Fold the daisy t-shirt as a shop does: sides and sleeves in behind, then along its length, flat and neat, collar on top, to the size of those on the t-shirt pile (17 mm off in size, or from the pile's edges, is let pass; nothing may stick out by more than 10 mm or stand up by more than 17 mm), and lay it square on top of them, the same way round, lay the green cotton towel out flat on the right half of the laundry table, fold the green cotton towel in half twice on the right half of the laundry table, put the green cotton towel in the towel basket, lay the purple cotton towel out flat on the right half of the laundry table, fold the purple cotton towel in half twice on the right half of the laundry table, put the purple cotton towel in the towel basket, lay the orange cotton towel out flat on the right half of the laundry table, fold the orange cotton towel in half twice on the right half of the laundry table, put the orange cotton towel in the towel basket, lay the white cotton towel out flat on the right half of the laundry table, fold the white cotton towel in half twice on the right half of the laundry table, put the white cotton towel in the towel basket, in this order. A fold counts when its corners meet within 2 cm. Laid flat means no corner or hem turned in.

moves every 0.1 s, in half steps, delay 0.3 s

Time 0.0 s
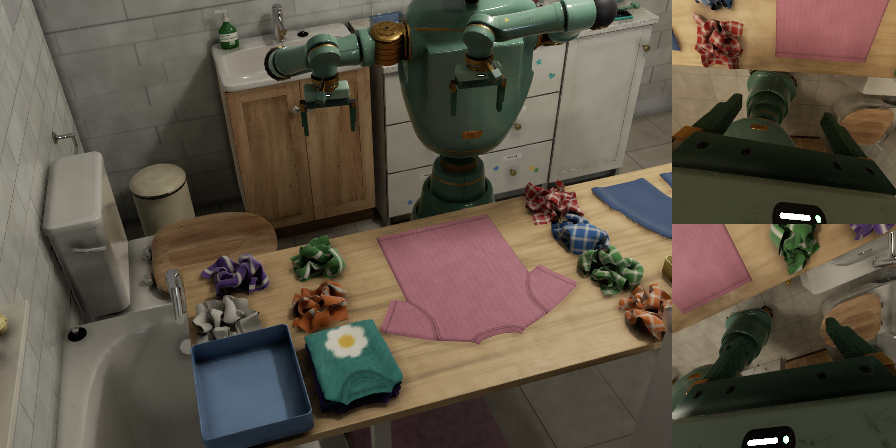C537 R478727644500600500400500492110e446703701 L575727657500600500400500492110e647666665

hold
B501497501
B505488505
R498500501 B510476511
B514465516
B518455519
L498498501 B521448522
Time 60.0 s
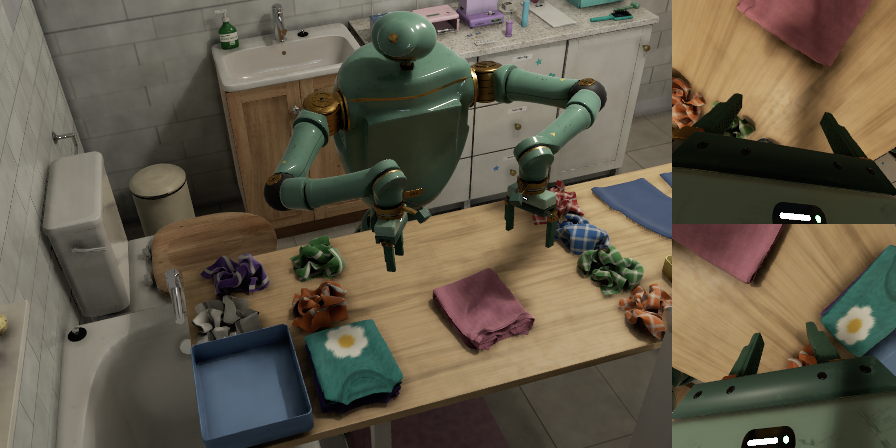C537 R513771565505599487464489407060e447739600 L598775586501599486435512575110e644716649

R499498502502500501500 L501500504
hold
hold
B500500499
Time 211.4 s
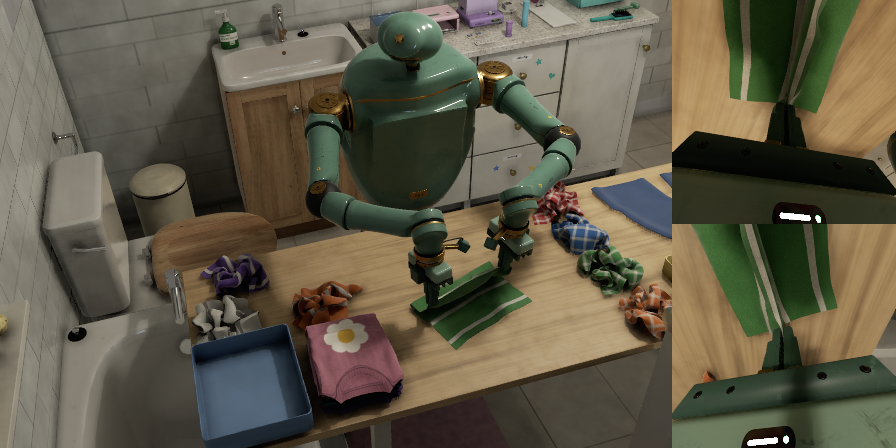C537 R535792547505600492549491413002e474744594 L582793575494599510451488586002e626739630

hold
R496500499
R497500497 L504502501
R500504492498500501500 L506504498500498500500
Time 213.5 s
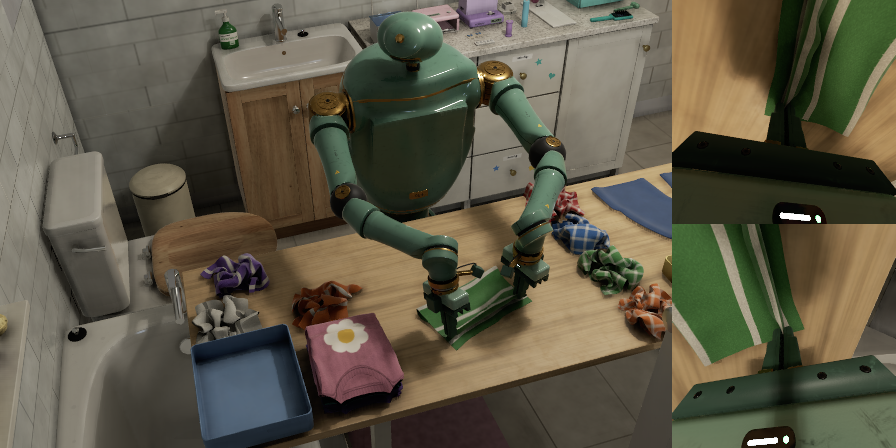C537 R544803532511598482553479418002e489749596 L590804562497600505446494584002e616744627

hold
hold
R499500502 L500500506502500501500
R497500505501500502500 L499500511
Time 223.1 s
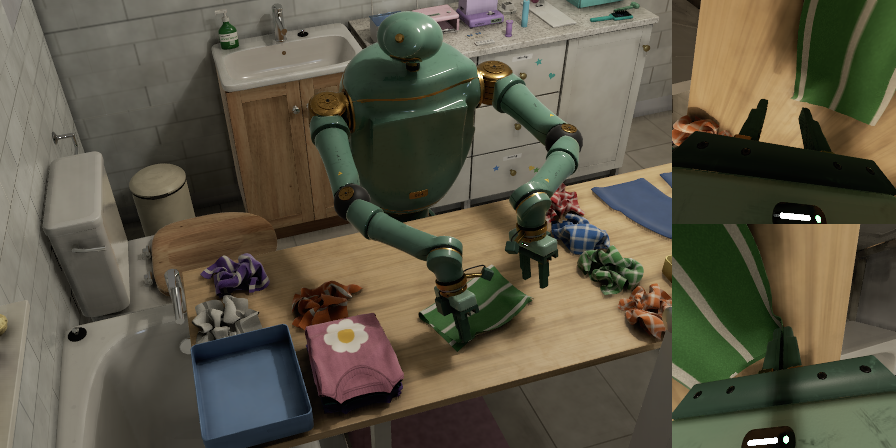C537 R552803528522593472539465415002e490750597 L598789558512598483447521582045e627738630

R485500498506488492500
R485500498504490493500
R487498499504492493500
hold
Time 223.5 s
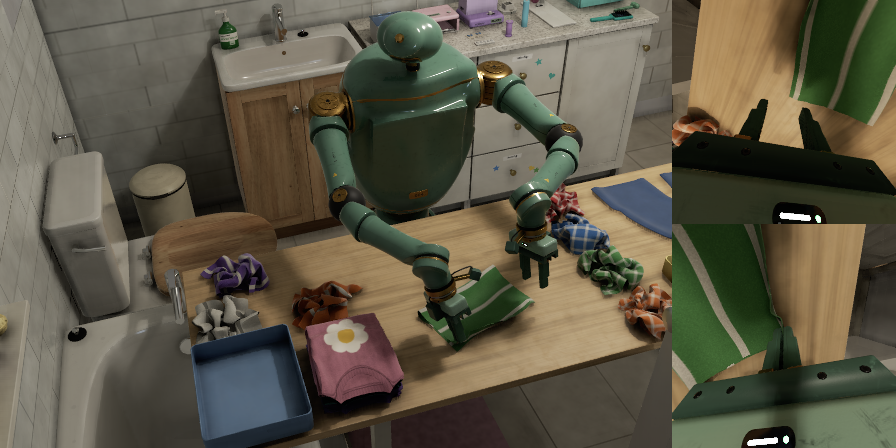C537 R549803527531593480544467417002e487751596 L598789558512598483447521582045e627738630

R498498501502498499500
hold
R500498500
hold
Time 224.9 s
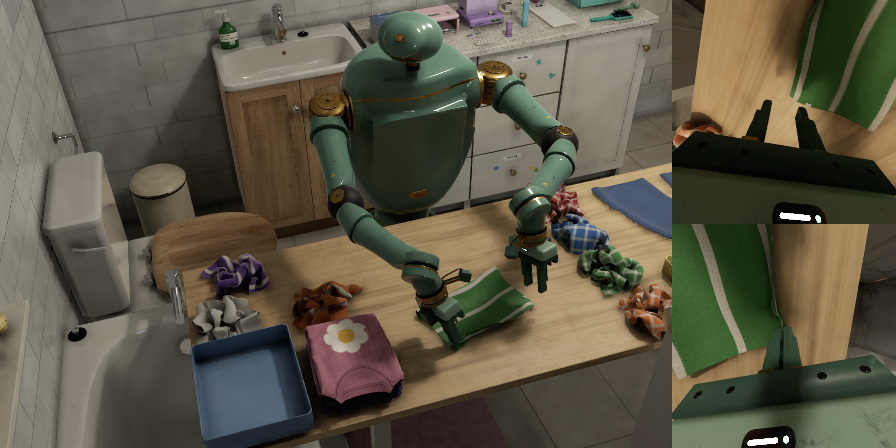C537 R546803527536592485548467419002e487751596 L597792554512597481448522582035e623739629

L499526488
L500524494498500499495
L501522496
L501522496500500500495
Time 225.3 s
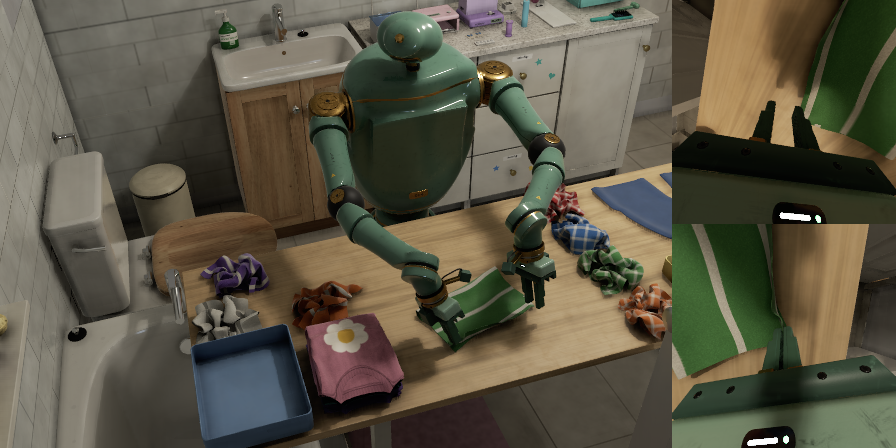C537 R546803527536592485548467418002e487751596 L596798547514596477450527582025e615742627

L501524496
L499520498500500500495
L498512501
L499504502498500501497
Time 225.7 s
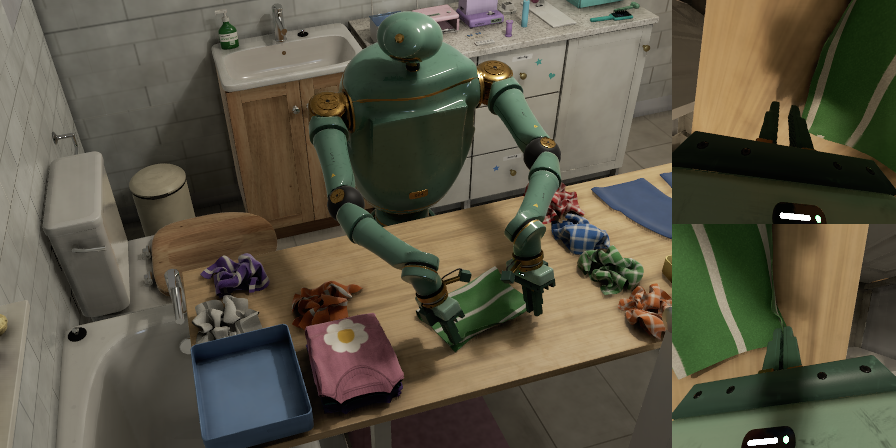C537 R546803527536592485548467418002e487751596 L596804545514596477450527582015e611745626

hold
L501500502500500500497
hold
L498498501
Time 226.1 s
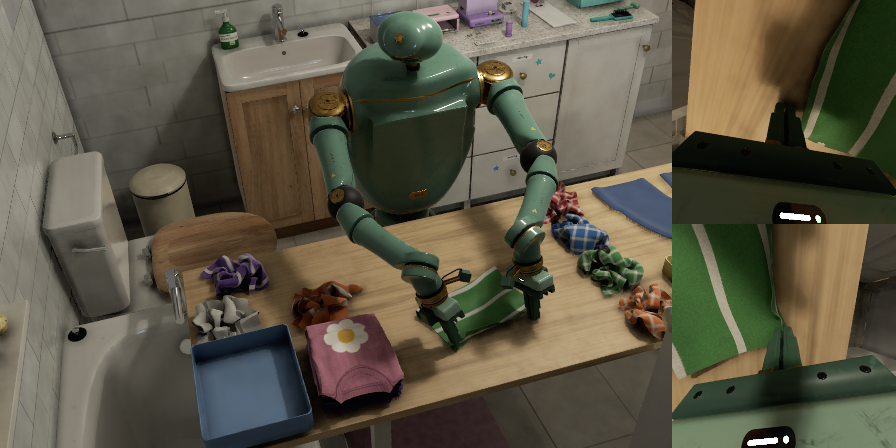C537 R546803527536592485548467418002e487751596 L596806545514596477450527582003e611746626

hold
hold
R499500502 L498498507
R497500505 L495498512
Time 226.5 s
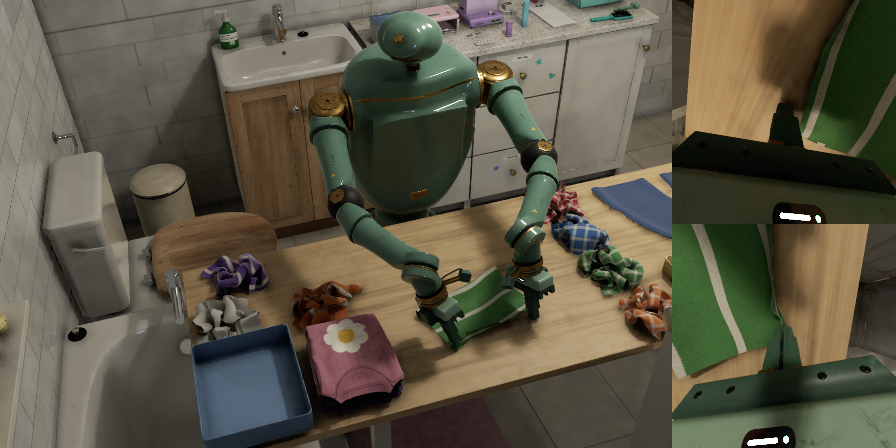C537 R546803527536592485548467418002e487751596 L596807545514596477450527582000e611746626

R498500507 L494500514
R498500507 L493500512502500501500
R498500507 L491500513
R497500505 L491498513502500501500
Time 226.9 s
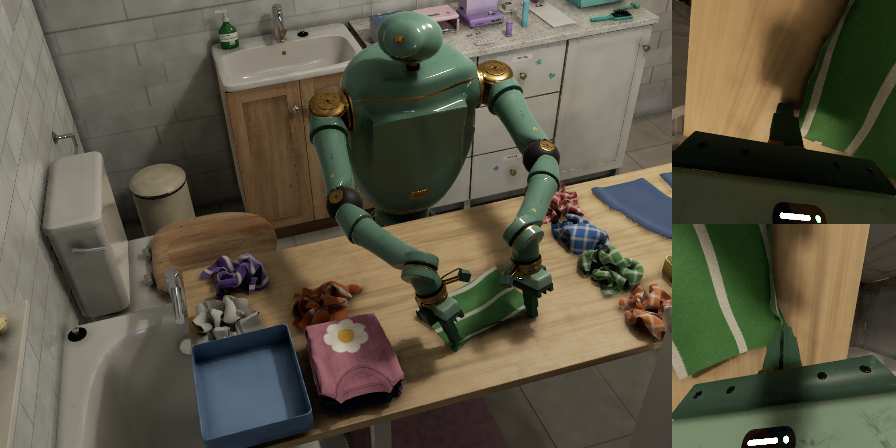C537 R546803527536592485548467418002e486751596 L595806547514596477450527582000e613746627

R497500505 L491498513
R497500505 L493498512502500501500
R497500505 L491500513
R497500503 L493500510
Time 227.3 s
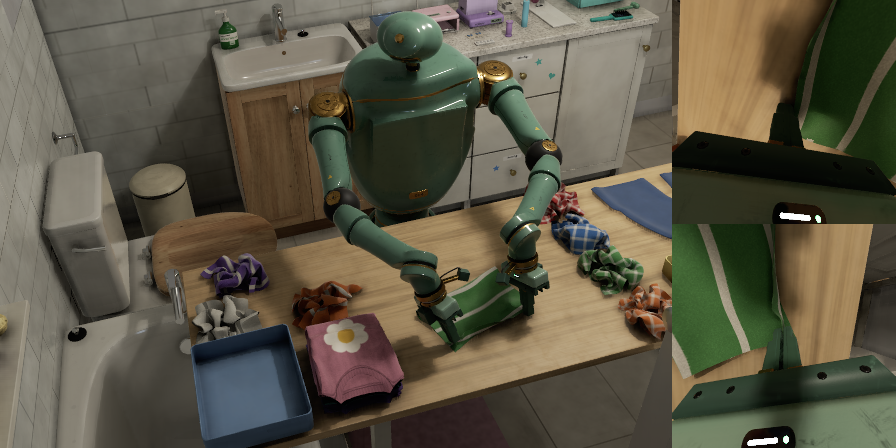C537 R546803528536592485548467419002e484752596 L593807549513597478449526582000e615747627

L496500507
hold
hold
hold
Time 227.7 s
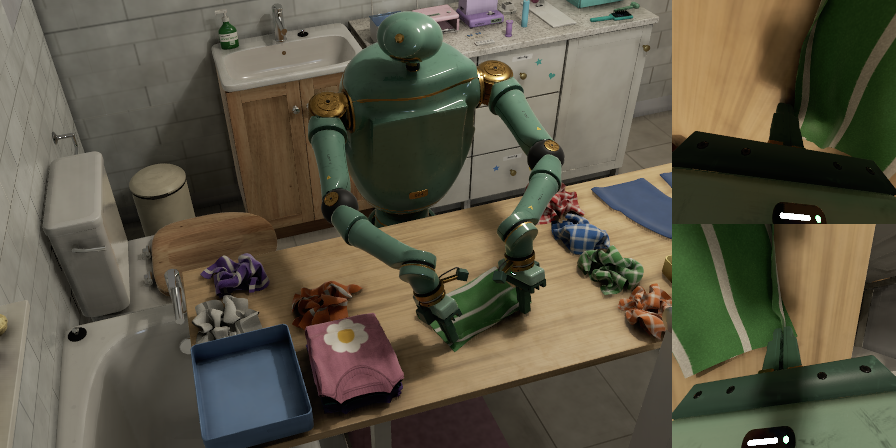C537 R545804529536592485548467418002e483753596 L592807551513597479449525583000e616747628

R502496499495502504528
R505492495490504507500
R506490492490504507500
R506492490490504507500
R504496491488506508500
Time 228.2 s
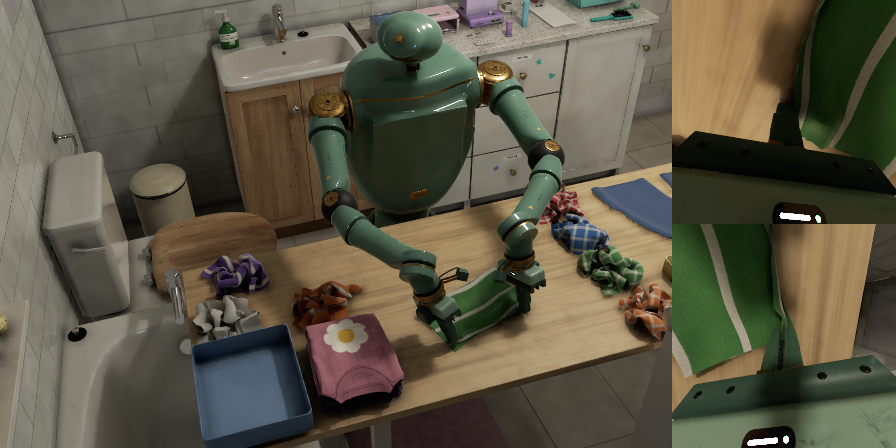C537 R545804529535592483548467419019e483753596 L592807552513597479449525583000e616747628

R505498488488506508500
R506498484489504505500
R507498479489504505500
R509498479488504503500
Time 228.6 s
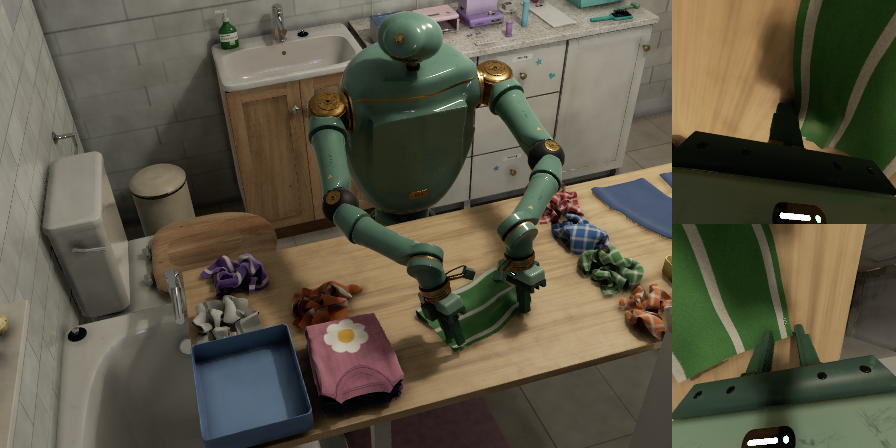C537 R546802526530592475547463420030e483752596 L592807551513597479449525583000e616747628

R507498481488504503500
R505500488488504503500
R504502493492502502500
R501504498496502501500
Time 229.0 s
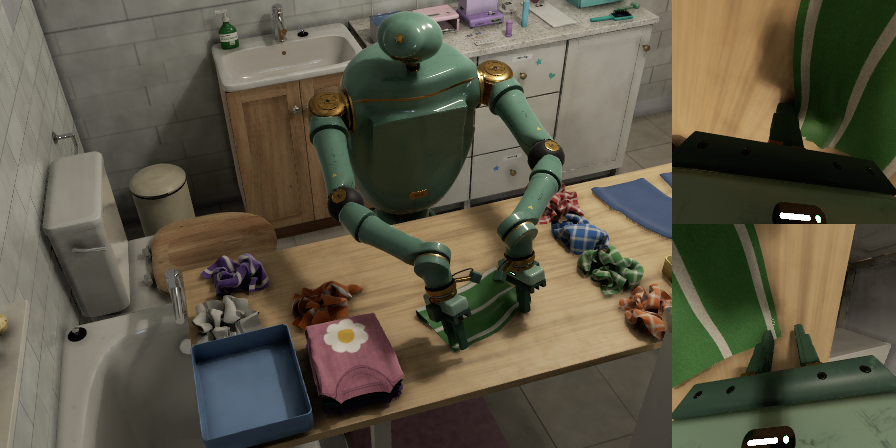C537 R548802522525591467546458422030e487751596 L592807551513597479449525583000e616747628

R500502500
hold
hold
hold
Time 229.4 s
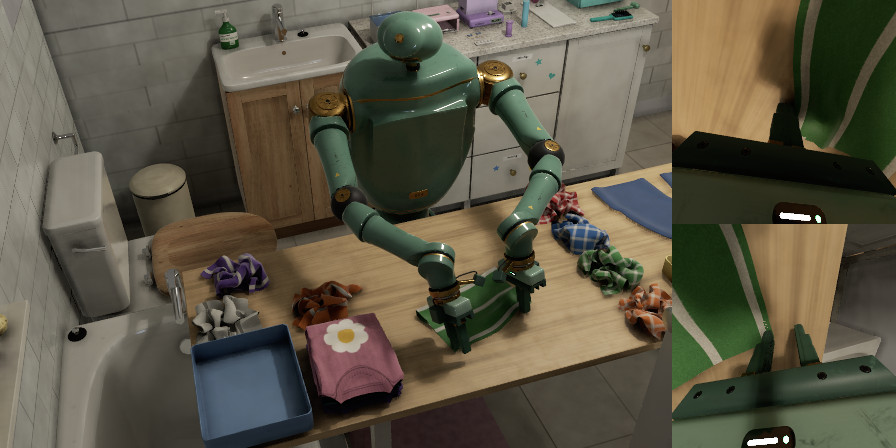C537 R549803520523589461545455423030e489751597 L592807551513597479449525583000e616747628

R498486501500502500515 L500490500501500502540
R497472503500504500500 L501478498501502504540
R497460505502506499500 L502464499499502504540
R498454509503508497500 L502454501499502504514
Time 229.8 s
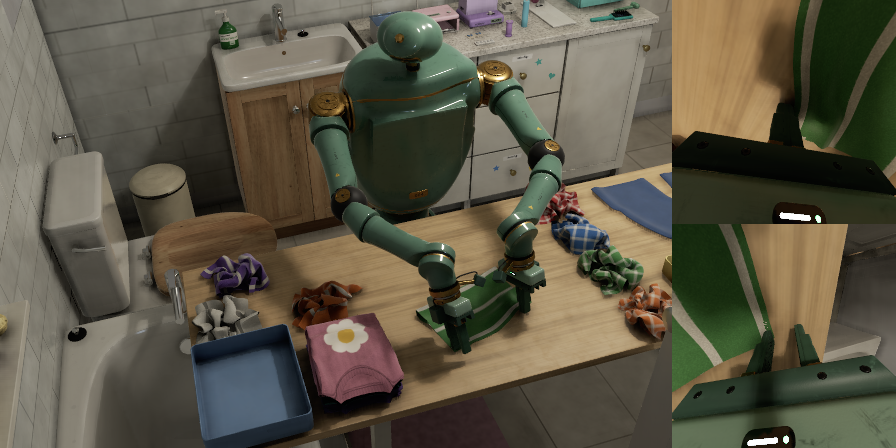C537 R549803520523589461545455423035e489751597 L592807552513597479449524583000e616747628

R499458511505516496500e488478493 L506450507498504507500
R497466513505522496500 L508452514499508511500e543478511
R502472522507528496500 L520452528498510515500
R505472532509532495500 L530446541499510517500
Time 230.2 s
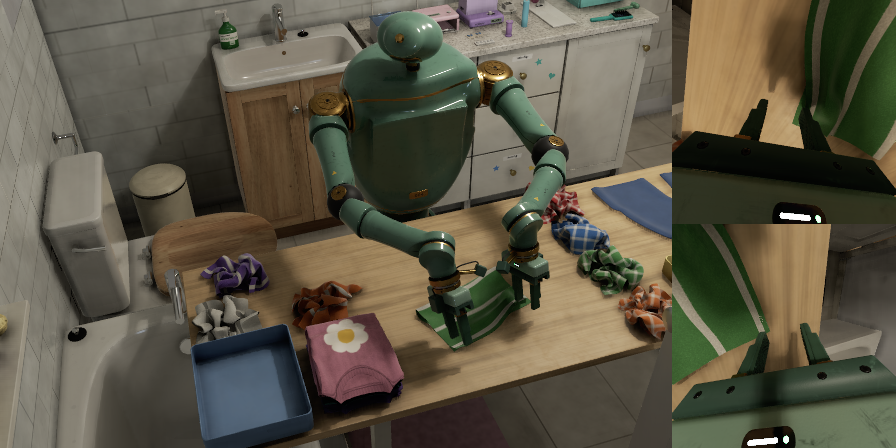C537 R548795521522589461540455420045e487749596 L592799551509597479450523583045e618744628

R505472540509534495500 L537448556499510517500
R506474542509532493500 L539450564499510517500
R508476543510532493500 L537452564499510517500
R513478546511532495500 L534454563499510517500
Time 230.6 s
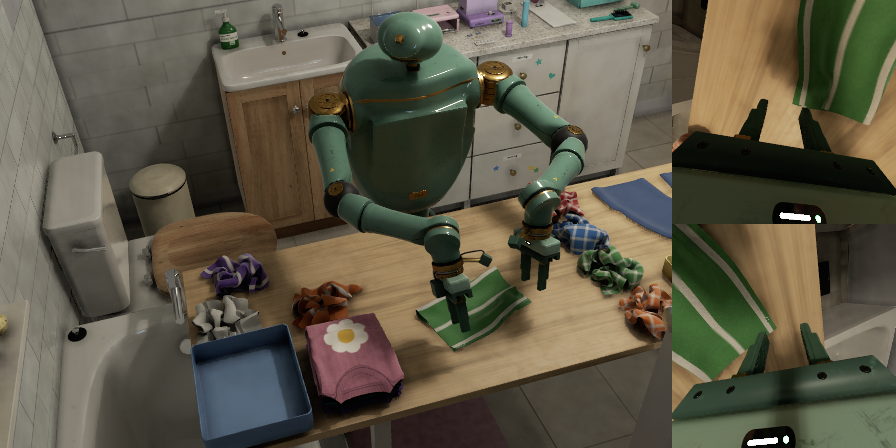C537 R549789526516591462520459411045e485746595 L597788558497597477454520586045e631741633

R518484551511532495500 L534458561499510517500
R521490552511532495500 L533466559500510516500
R522494550511534495500 L528470555500510515500
R525498545511534495500 L522472548499510513500
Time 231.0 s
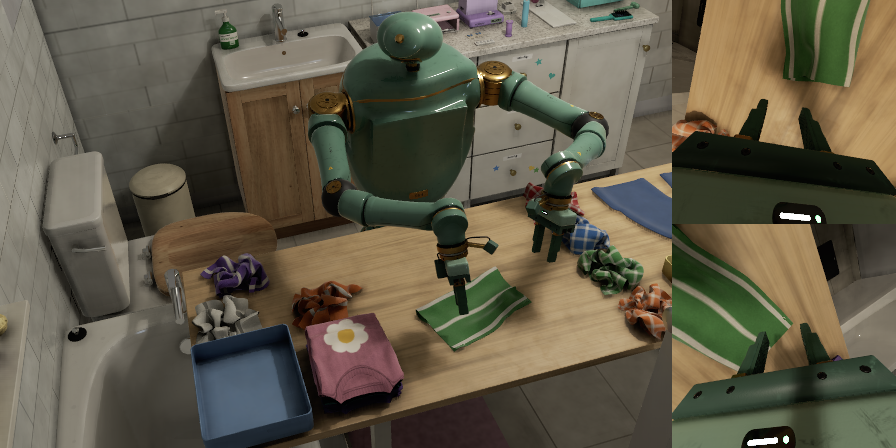C537 R551784536512593464496465407045e484744594 L605778571484595475458516589045e648739645

R527500546509534493500 L519472547499508513500
R530498548509534493500 L519472547499508513500
R534498547511534495500 L519472547499508513500
R538500546511534495500 L519476545499508513500
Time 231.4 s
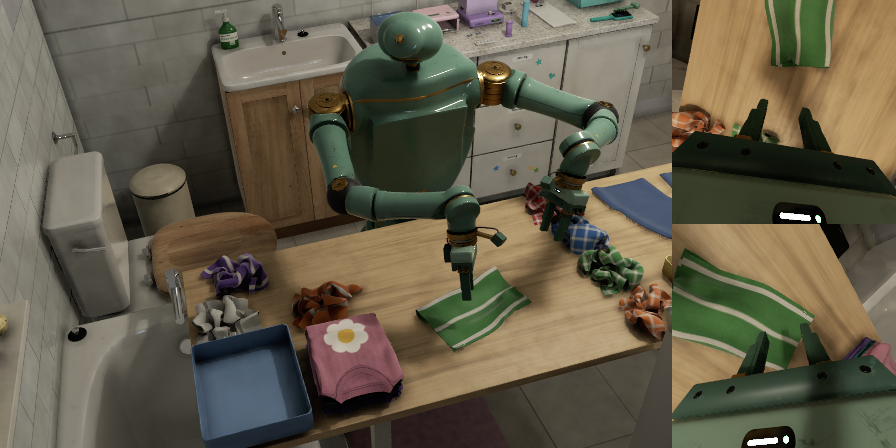C537 R556783546507595469471472408045e487743594 L611772582473593475463513592045e658738656

R539500543510534493500 L518478543499508513500
R539500541509534493500 L516480541499508513500
R538500539509534493500 L513480538499508513500
R537498537510532493500 L511484532499508513500
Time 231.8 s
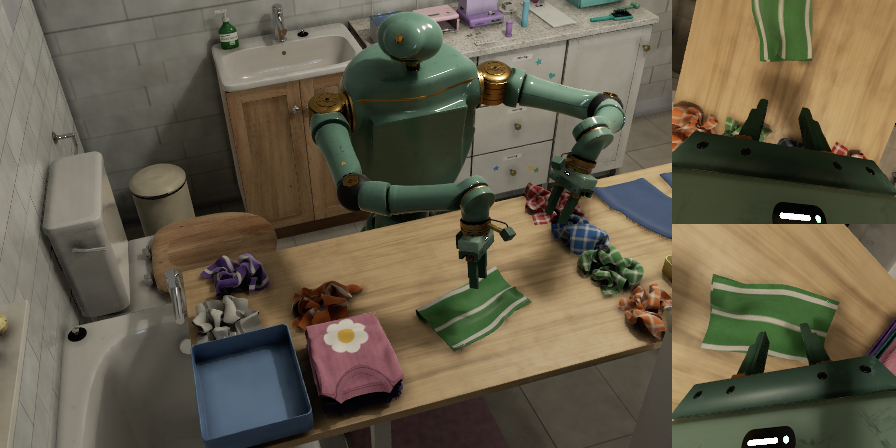C537 R563783555504596474448480417045e493741595 L615766591463590476467511594045e664737666

R538500539509530495500 L508486527499506511500
R540504541509530495500 L503486526499506511500
R547510541509530493500 L504486528498506509500
R547516535507528494500 L503488526498506509500
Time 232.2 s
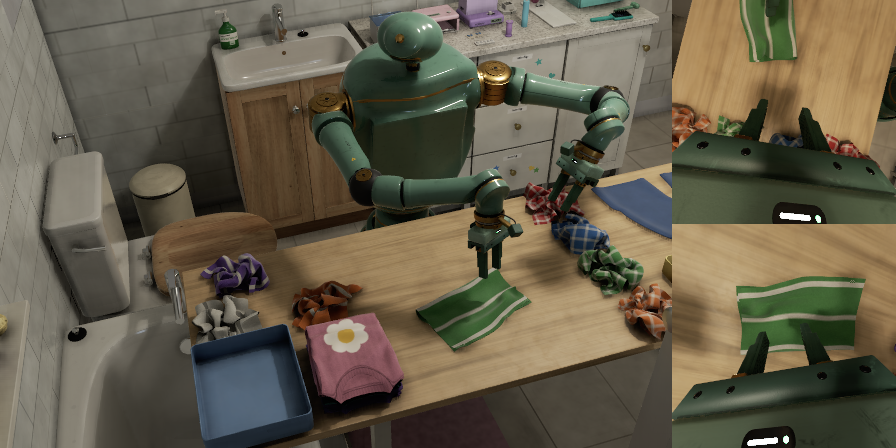C537 R572783563503598480428488432045e501739597 L618763598454586478471509595045e667737675

R536520525505522496500 L502492516500504506500
R523518514505516496500 L502496508501502504500
R510510506 L501498502501502502500
hold
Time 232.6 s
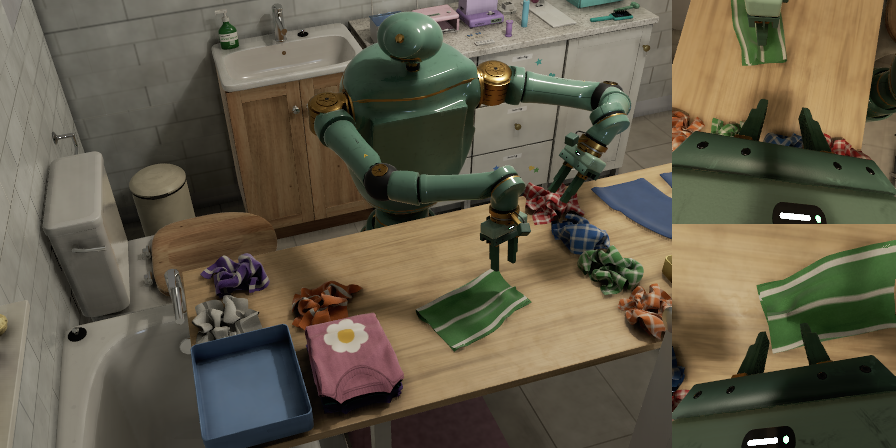C537 R581786571503599485415494448045e510739600 L619760604447582478474509596045e669736681

hold
R482500488 L499500502
R462500475502500499500
R444500462504498499500
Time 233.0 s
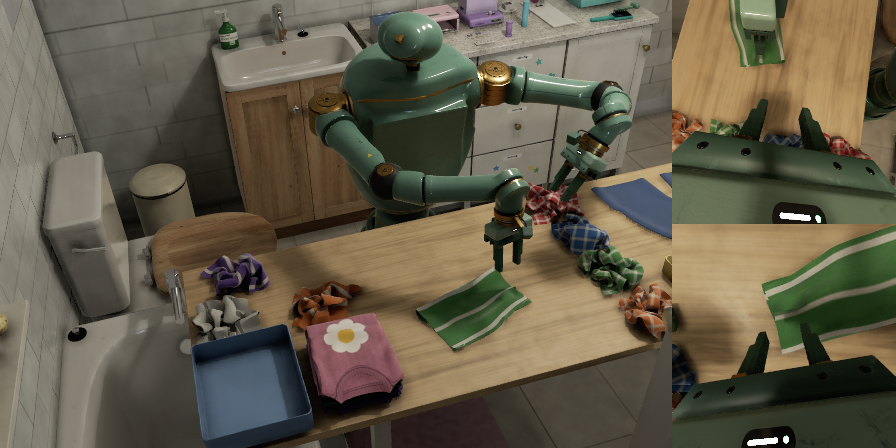C537 R584788572503599486412496453045e513740602 L619760604446582479475508597045e670736681

R433500454503498497500
R430500449503498497500
R430500449506496498500
R430500449506496498500
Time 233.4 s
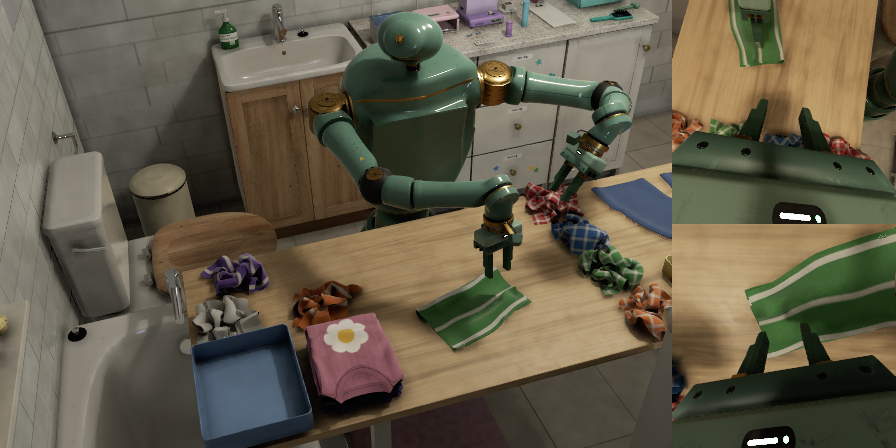C537 R575789566504599488412498452045e507740599 L619760604446582479475508597045e670736682

R430502449504498499500
R434508450504500499500
R441514452504500501500
R444522455504500501500
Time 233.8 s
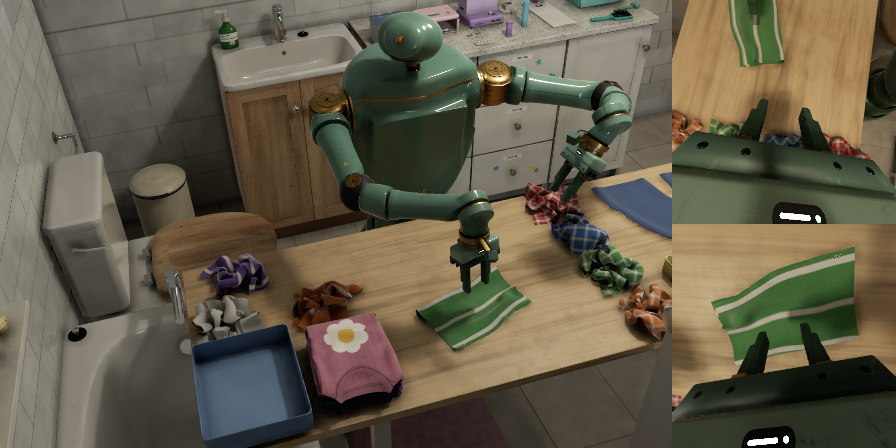C537 R560789555507599491414501450045e495742596 L619760604446582479475508597045e670736682

R445530459504500501500
R450534464504500501500
R460536468504500501500
R475532476
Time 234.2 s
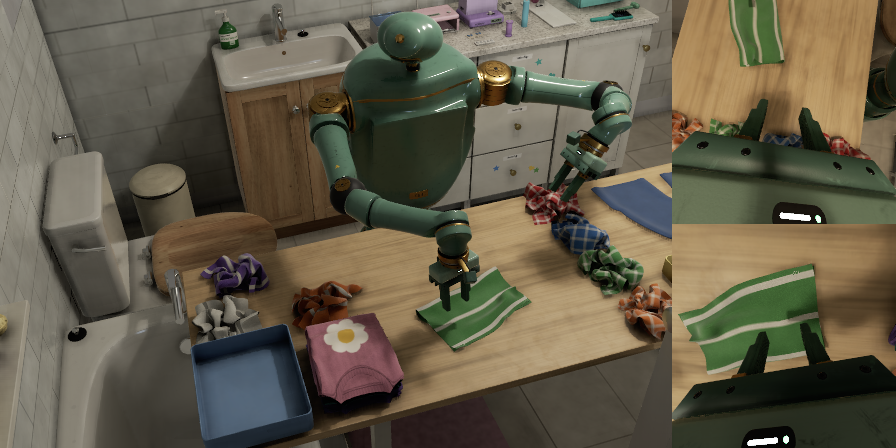C537 R547793545507600495414503450045e489743595 L619760604446582479475508597045e670736682

R486528485
R490526494
R493524498
R496520501
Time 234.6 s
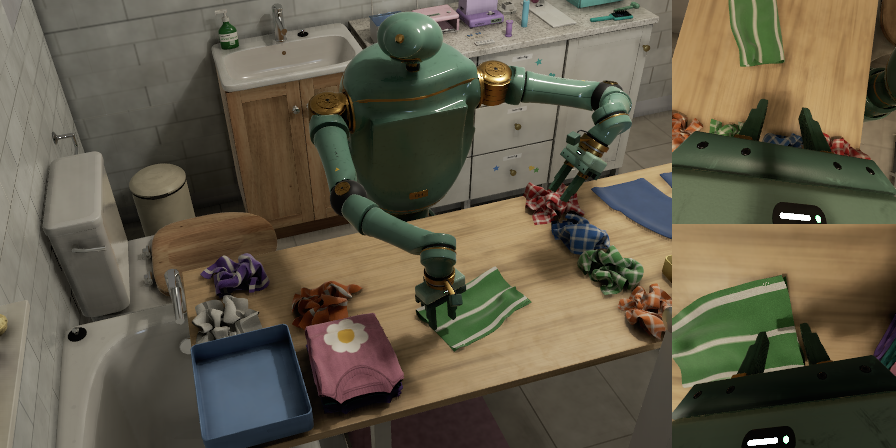C537 R539800539506600498414505450045e489746595 L619760604446582479475508597045e670736682

R499516502
R499512502
R500508500
hold
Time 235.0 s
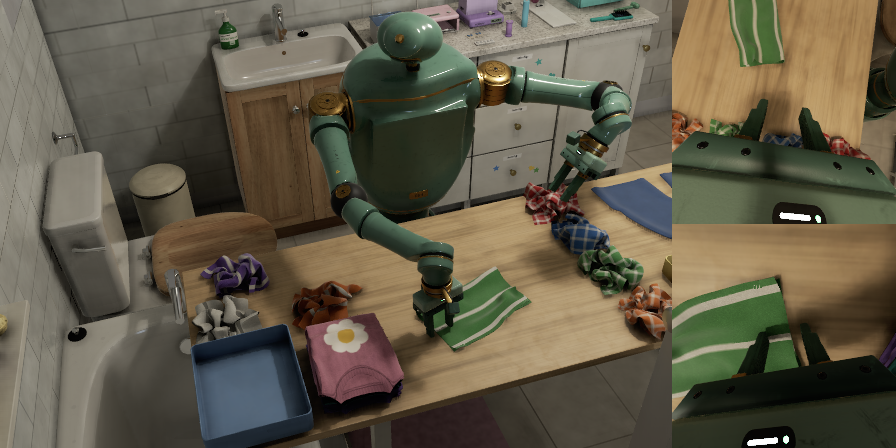C537 R538805538506600498414504450045e489748596 L619760604446582479475508597045e670736682

hold
R501500502500500500497
R502502501
R503502503500500500497
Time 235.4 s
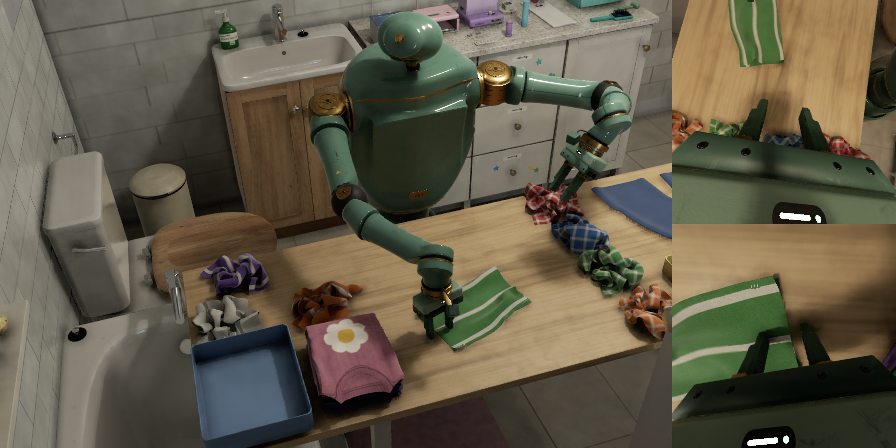C537 R538807538506600498414504450045e489749596 L619760604446582479475508597045e670736682

hold
R503502503500500500497
R505500503
R505500505498500501497
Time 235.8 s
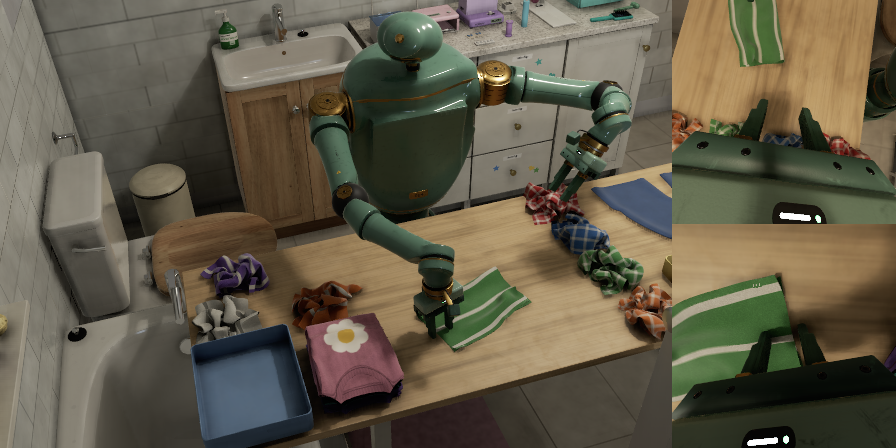C537 R539807539506600498414504450038e490749596 L619760604446582479475508597045e670736682

hold
R503500503500500500497
R503502503
R505502503500500500497
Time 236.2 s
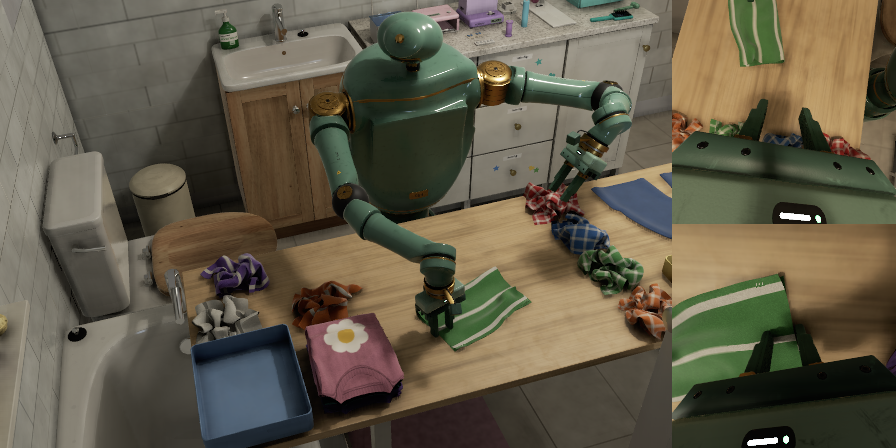C537 R540807539506600497414504450032e490749596 L619760604446582479475508597045e670736682

R505502505
R504502505500500500497
R503500503
R503502503500500500497
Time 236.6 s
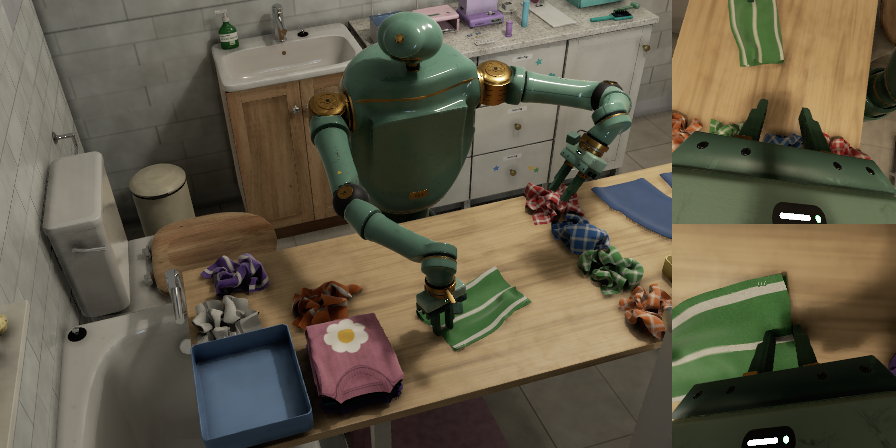C537 R540807540506600497414504450026e490749596 L619760604446582479475508597045e670736682

R505502503
R505500503500500500497
R507500502
R505502503500500500497
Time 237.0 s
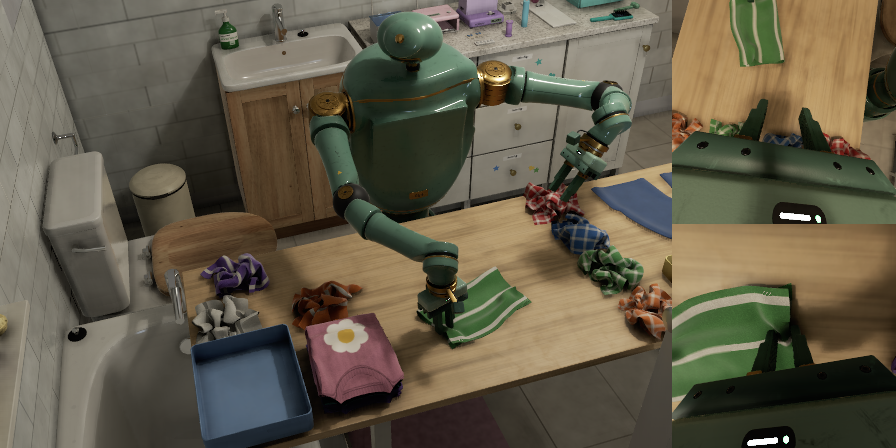C537 R541807540506600497414504450020e490749596 L619760604446582479475508597045e670736682

R505502503
R504502501500500500497
R504500501
R502500501500500500497
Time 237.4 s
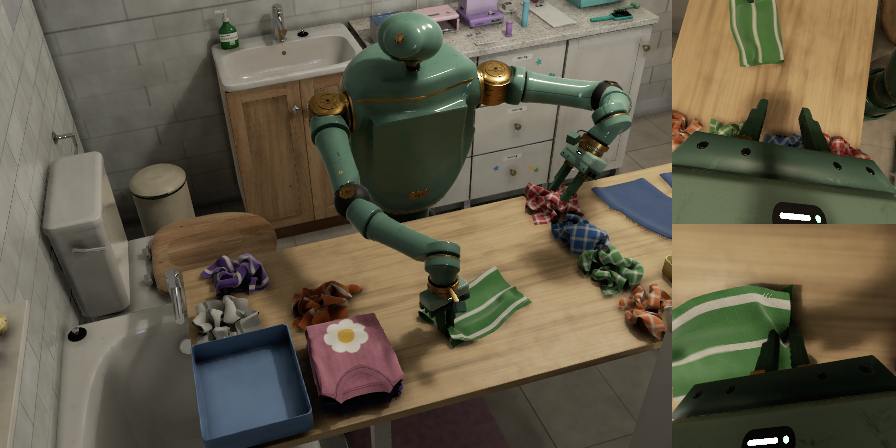C537 R542807541506600498414504450015e491749596 L619760604446582479475508597045e670736682

hold
R501500502500500500497
hold
R500502500500500500497
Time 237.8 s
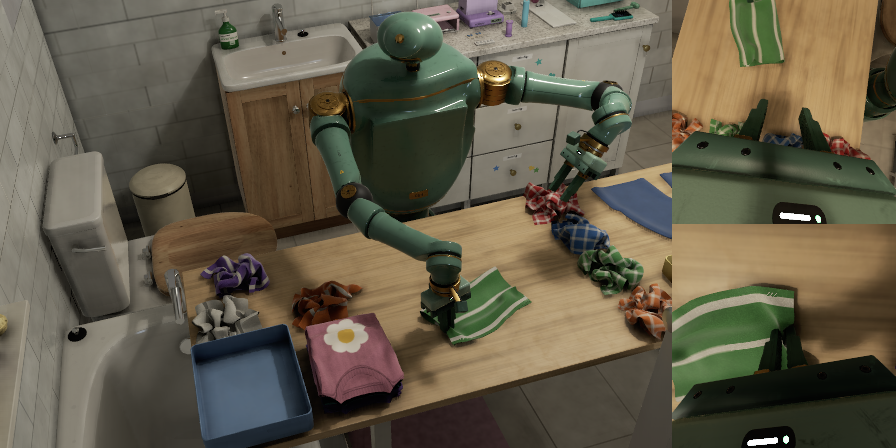C537 R543807541506600498414504449009e492749596 L619760604446582479475508597045e670736682

hold
hold
R500502500499500498507
hold
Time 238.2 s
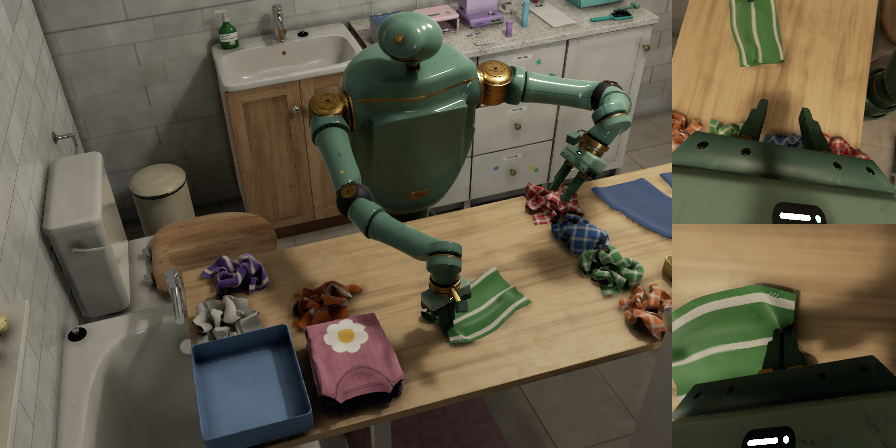C537 R543807541506600498414504449002e492749596 L619760604446582479475508597045e670736682

hold
hold
R500502500500500500504
R500500500
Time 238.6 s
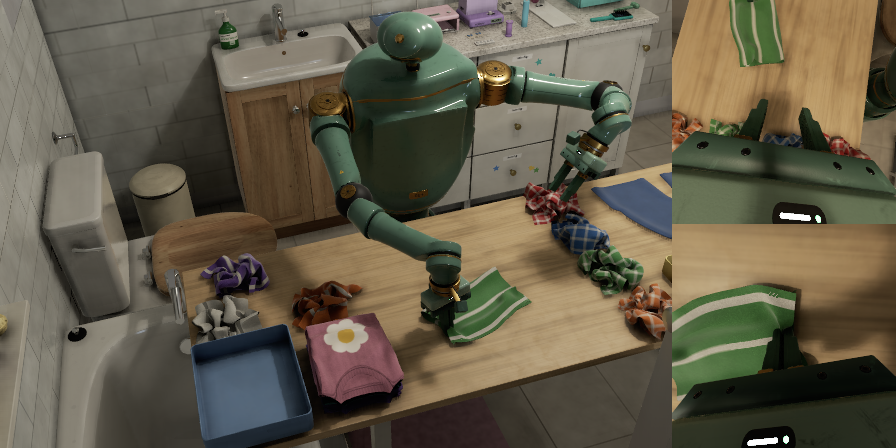C537 R543807541506600498414504449003e492749596 L619760604446582479475508597045e670736682

R505490503498500501500
R507480504
R510474506
R510472507
R511472509498500499500
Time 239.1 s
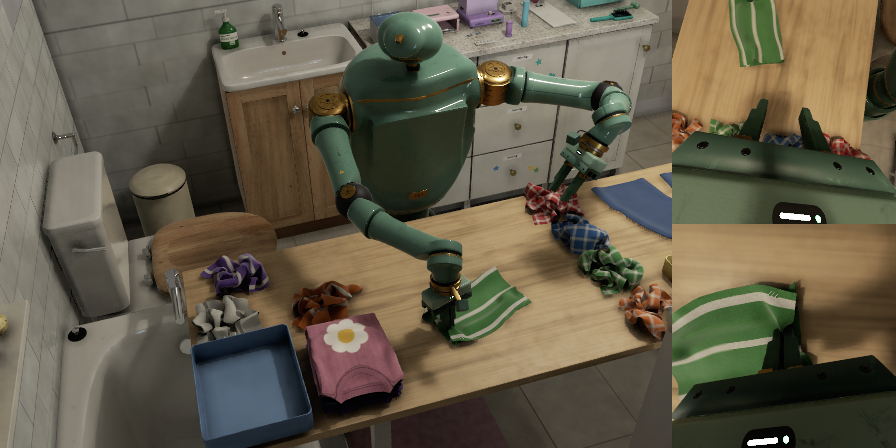C537 R544806541506600497414504449002e492749596 L619760604446582479475508597045e670736682

R508474508
R504484505
R503494503
hold
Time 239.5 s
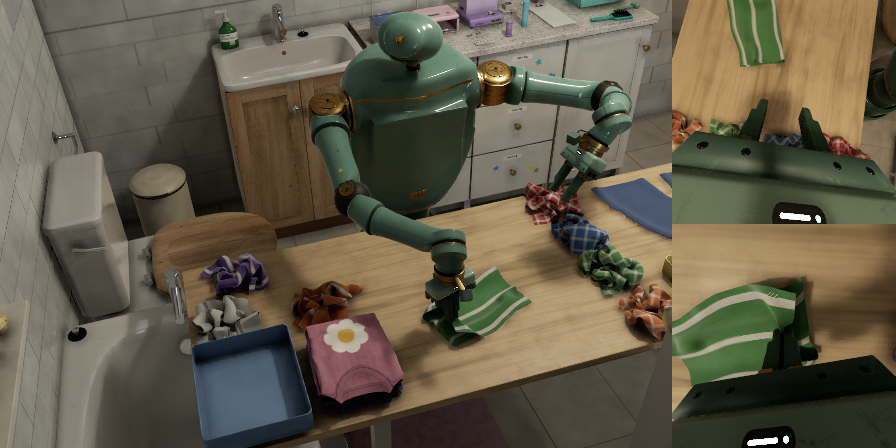C537 R546800542506600496414503449002e491747596 L619760604446582479475508597045e670736682

hold
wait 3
R496506499501500502500
R491514496
R489518497499500502500
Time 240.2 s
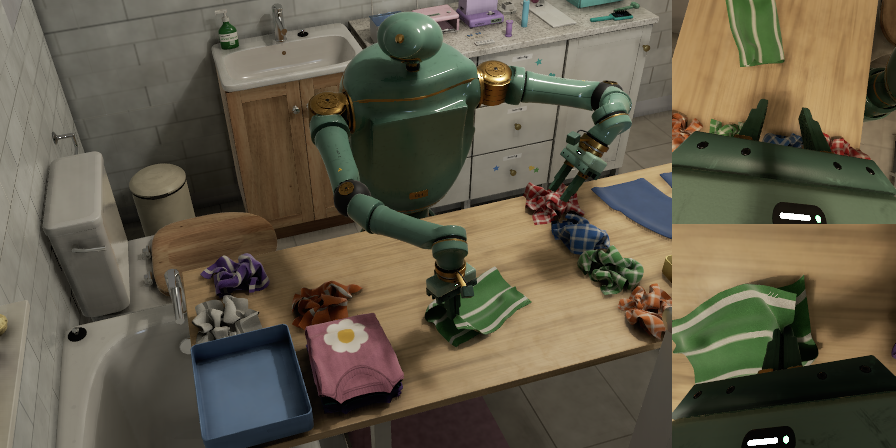C537 R546799543507600496414504449002e491746596 L619760604446582479475508597045e670736682

R487518497499502504500
R491518496
R493516498499500504500
R496508499
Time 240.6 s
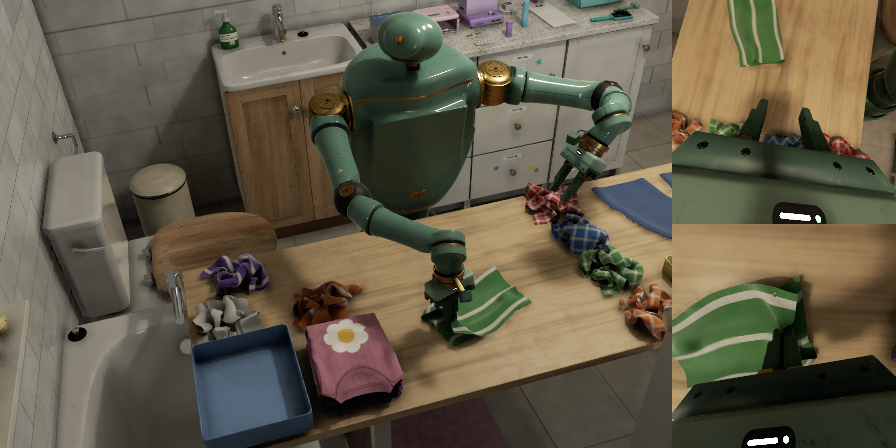C537 R545802542505600496414502449002e491747596 L619760604446582479475508597045e670736682

hold
R498500501
hold
hold
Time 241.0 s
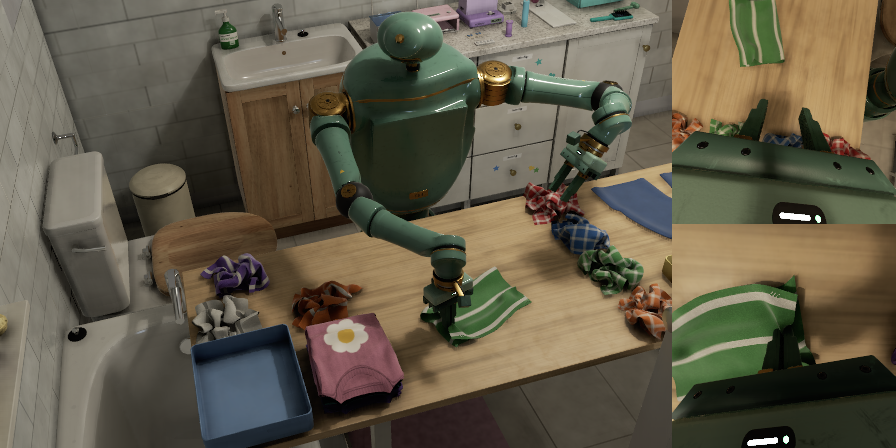C537 R543805542502600496414500450002e492748596 L619760604446582479475508597045e670736682

hold
R493498496500500500540
R485498492500500500540
R481498491500500500534
R481498493
R483500492
